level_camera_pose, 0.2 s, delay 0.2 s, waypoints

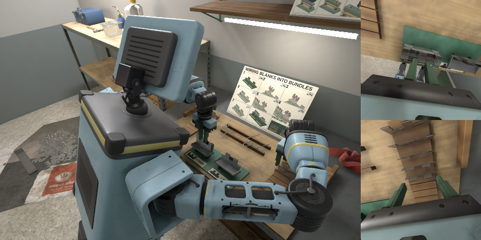R 372 719 575, -1 100 0, 65 1 -76, 77. L 42 682 753, -9 99 -8, 64 0 -76, 19. Base. Camera 800, -6 60 80, 100 10 0
R593680394499600500565501424077 L510670438491599492564500424019 B500500500

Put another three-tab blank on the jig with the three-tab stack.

R593684393499600500565501424077 L510673438491599492564500423000
